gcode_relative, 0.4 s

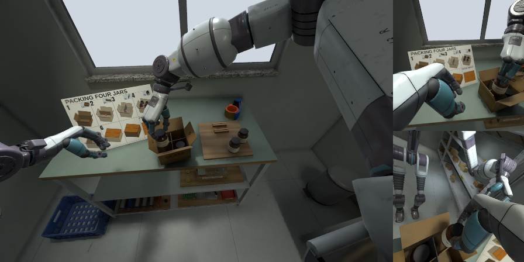R 614 27 1053, 0 0 -100, -67 75 0, 23, tips 22 28 153, 22 87 155, 9 55 79. L 561 242 1066, 6 -51 -86, -100 -3 -6, 21, tips 22 -37 153, 29 -79 155, 6 -78 154. Base. Head -14 46. Camera 164 -19 1496, 67 -17 -72, -25 -97 0

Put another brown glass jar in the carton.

T1 G91 G1 X-2.6 Y-2.1 Z-36.3 A0.0 B0.0 C0.0 S7.8
T2 G91 G1 X0.0 Y0.0 Z0.0 A0.0 B0.0 C0.0 S20.4
